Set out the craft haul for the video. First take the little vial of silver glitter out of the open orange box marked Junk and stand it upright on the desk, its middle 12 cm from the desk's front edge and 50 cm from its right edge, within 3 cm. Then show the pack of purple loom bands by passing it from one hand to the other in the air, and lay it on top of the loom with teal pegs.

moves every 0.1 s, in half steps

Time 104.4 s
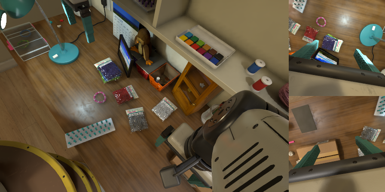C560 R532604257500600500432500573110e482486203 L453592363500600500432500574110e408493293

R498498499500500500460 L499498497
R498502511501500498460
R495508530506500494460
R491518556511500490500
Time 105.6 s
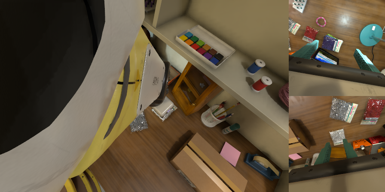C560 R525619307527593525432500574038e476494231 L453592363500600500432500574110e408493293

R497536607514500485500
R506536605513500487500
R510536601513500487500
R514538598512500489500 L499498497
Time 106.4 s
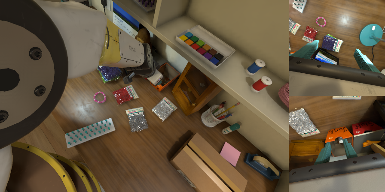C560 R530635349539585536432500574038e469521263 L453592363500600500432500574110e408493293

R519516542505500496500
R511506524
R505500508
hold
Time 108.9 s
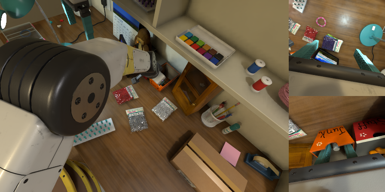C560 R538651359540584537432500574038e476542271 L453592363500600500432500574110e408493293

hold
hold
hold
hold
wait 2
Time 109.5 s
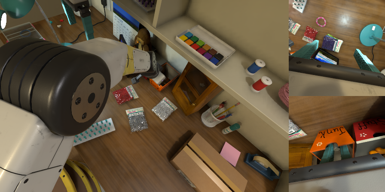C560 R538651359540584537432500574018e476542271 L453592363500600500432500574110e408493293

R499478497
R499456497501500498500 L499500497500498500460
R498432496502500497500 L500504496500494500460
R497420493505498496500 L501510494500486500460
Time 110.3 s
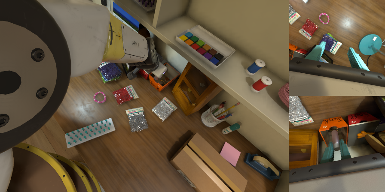C560 R532628351539581544425500567018e470520262 L455599361500600500415500552070e411494294

R450492417500468500500 L509532489501462498500
R461502415499464502500 L505532492500462500500
R469508417497462501500 L508532491500462500500
R473508418497462501500 L508530491501462498500
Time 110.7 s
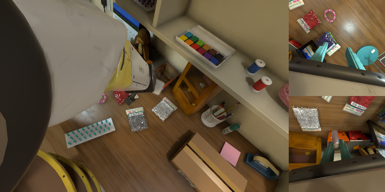C560 R523628333527581552410501544018e476507249 L456607360500600500403500525055e414495295

R473510418499462502500 L506528490501462498500
R475510419499460502500 L505530489501462498500
R475510419497460501500 L508532491501462498500
R475508419497462501500 L509530494502464497500
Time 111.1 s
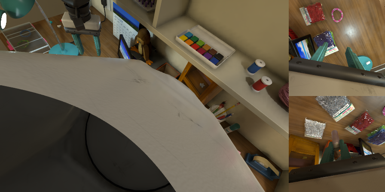C560 R518630316511582556401502517018e491502232 L458614358501600500400501496055e418497295

R475508423499462502500 L505528496503464495500
R475508426498462503500 L505526496504464493500
R477508427499466502500 L504524498505468492500
R479506431500470500500 L501520498505472492500
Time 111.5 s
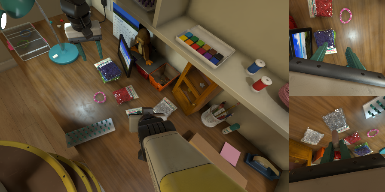C560 R513632300496583556400501491018e509505211 L459620358506600504405507471055e420497295

R476506433499470502500 L499518497505472492500
R475508426499466502500 L503520499508470491500
R475508419499464502500 L503522499508466491500
R472508417499464502500 L502524501507464488500
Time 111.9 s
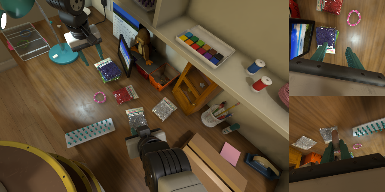C560 R507634284482584552406501466018e526519184 L460625358510599511415515449055e421497294

R471508414499462502500 L500526504507466488500
R473512415499462502500 L500524504509466489500
R476520421499464502500e522586412 L501524503509464489500
R480538433499470502500 L501524503508464486500
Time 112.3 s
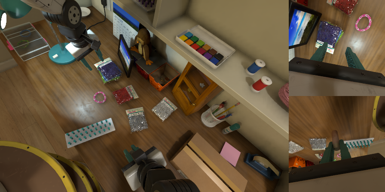C560 R502637266469584545419501442018e532535161 L460630359515597521433525430055e423498294

R484552450499478502500 L501524503507466488500
R490556468497486501500 L498522503508468491500
R494552482498494499500 L499518502507474493500
R497542493 L499512502504482493500
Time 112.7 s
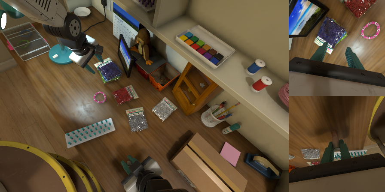C560 R501649260464584541424500435018e535546157 L461635360516595529452533419055e427499294

R498528496 L497508501503488495500
R499514497
R500504500500500500500
hold
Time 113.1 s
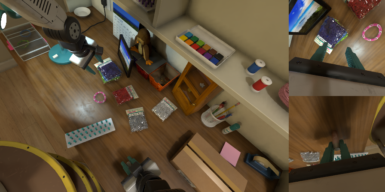C560 R501652260464584541424500435018e536548158 L461636360516594530455534417055e427499294

R498498499
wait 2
R497500501 L498498499
hold
R497498501 L497498498
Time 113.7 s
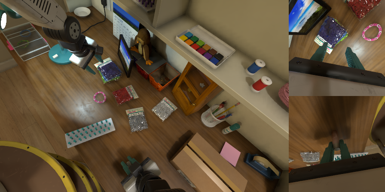C560 R500652260464584541424500435018e536548158 L460636360516594530455534417055e427499294

hold
hold
R498500499500500500526
hold
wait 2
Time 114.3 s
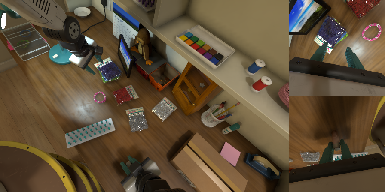C560 R500652260464584541424500435033e536548158 L460636360516594530455534417055e427499294

hold
hold
R497498501
R498486499
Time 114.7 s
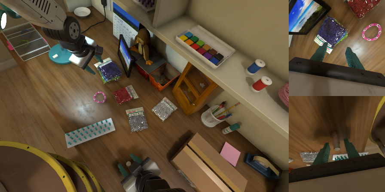C560 R500652260464584541424499435044e536548158 L460636360516594530455534417055e427499294

R499470497
R500448493e488482478
R500430493e481474470
R499432497503496499500e484480473
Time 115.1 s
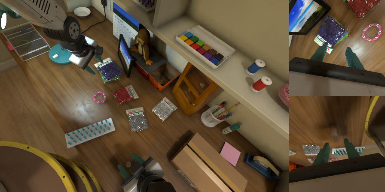C560 R501640259464584541424500435044e533543154 L460636360516594530455534417055e427499294

R499444506508492498500
R498462515514488497500
R493480522518482497500
R492488528523478498500
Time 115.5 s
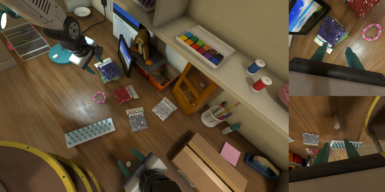C560 R500633263461580546432509427044e532545150 L460636360516594530455534417055e427499294

R490490531525478497500
R490490531526478495500
R490488531526478495500
R489490529524478496500
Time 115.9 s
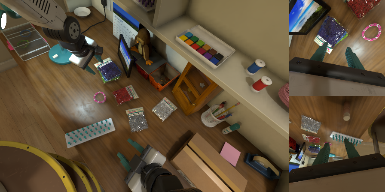C560 R498631270455571554446526420044e535559148 L460636360516594530455534417055e427499294

R490494524521482497500
R494496517517486496500
R495496511511490497500
hold
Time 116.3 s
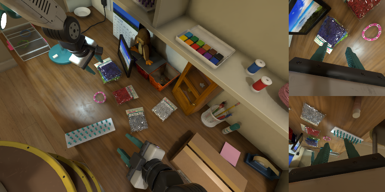C560 R497630273451566556454535418044e536568148 L460636360516594530455534417055e427499294

R496498502
hold
hold
R497498505506496499520 L501512503
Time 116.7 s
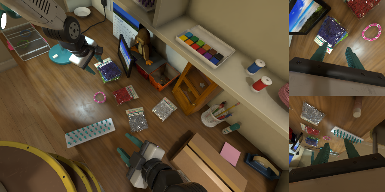C560 R497630274451566557454536419044e537569149 L460636360516594530455534417055e427499294

R494496510511490497500 L504528509
R492494521518484497500 L506542513500498500500
R490490527524480496500 L507548516
R488490530526478495500 L507550516
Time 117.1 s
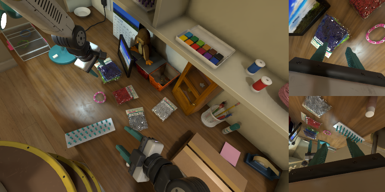C560 R496628278445559559466549420064e537579150 L462646363515594530456534417055e430505300

R488490530526476495500 L507546516
R488490528526474495500e500578531 L504536512
R488490528526476495500 L505524508501500498486
R489490529526476495500 L498512499
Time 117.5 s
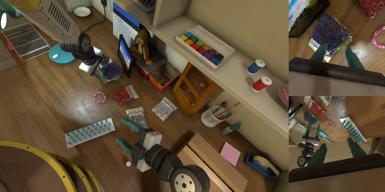C560 R494627285436549559483565426064e537594156 L463653365516594531456534417055e432512305

R491490530526476495500 L494506491500500500472
R488490530528476496500 L493504489
R489490529526476495500 L493504489500500500477
R489490529526476495500 L493504489
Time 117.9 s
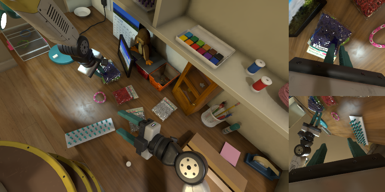C560 R492624291426540555498579439064e537606165 L462654363516594531456535417015e432512306

R488490528526476495500 L491504488500500500492
R487490525526476495500e501518552 L491504488500500500492
R488490523526476495500e507498549 L493504489
R489490526528476494500e504502554
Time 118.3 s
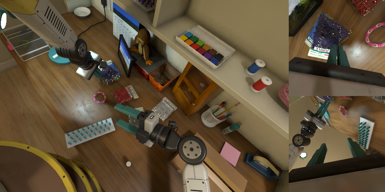C560 R490623297418532547511590458064e537610176 L461655361516594531456535417005e431512306

R489490526529476495500e497516562
R489490526528476496500
R489492526526476495500
R488492523524478496500
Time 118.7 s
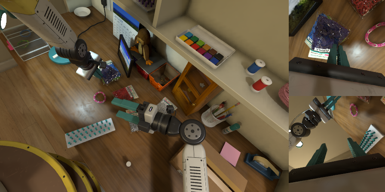C560 R487621303411526538520596480064e536613189 L461655361516594531456535417005e431512306

R488494519521482497500
R493494515515486498500
R495496508508490498500
R497498505504496498500
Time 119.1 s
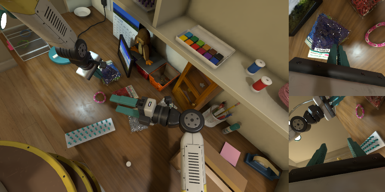C560 R486620306408524531523597492064e534614198 L461655361516594531456535417005e431512306

hold
hold
hold
hold
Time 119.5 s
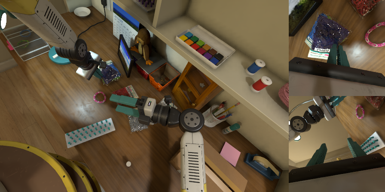C560 R486620306408524532523597492064e534614198 L461655361516594531456535417005e431512306

hold
hold
hold
hold
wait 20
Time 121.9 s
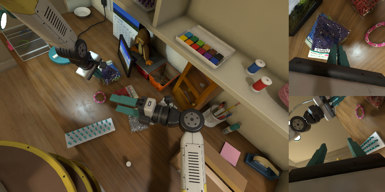C560 R486620306408524532523597492064e534614198 L461655361516594531456535417005e431512306

hold
hold
hold
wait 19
L498498499500500500497
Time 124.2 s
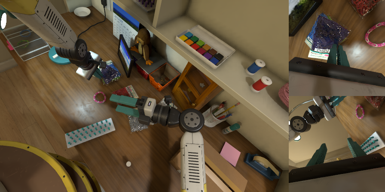C560 R486620306408524532523597492064e534614198 L461655361516594531456535417005e431512306

hold
hold
L498500499500500500504
L498500499500500500504
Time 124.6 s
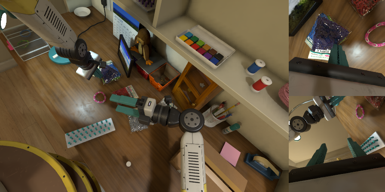C560 R486620306408524532523597492064e534614198 L461655361516594531456535417001e431511306

hold
hold
hold
hold
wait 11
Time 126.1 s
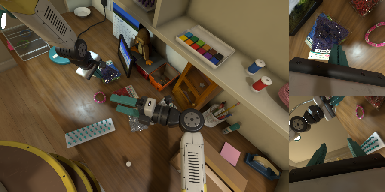C560 R486620306408524532523597492064e534614198 L461655361516594531456535417001e431511306

hold
hold
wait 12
L501482498
L501462498
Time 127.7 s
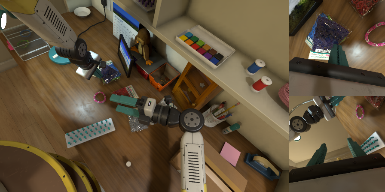C560 R486620306408524532523597492064e534614198 L461653361516594531456535417001e431511305

L498440496
L499424490498498499500
L498422473497494501500
L498430450496490500500
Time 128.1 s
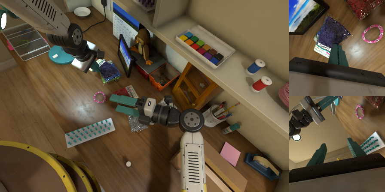C560 R486620306408524532523597492064e534614198 L461639358515594530458534416001e429501294

L500448425493486500500
L501466407493482500500
L502476398493480500500
L502478395492480502500
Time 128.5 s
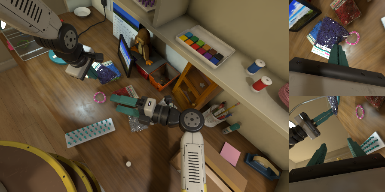C560 R486620306408524531523597492064e534614198 L461630340513595527469530410001e431492277

L500478394490480501500
L501478397490482501500
L499480407493484500500e499482429
L500482420493484500500e498486440
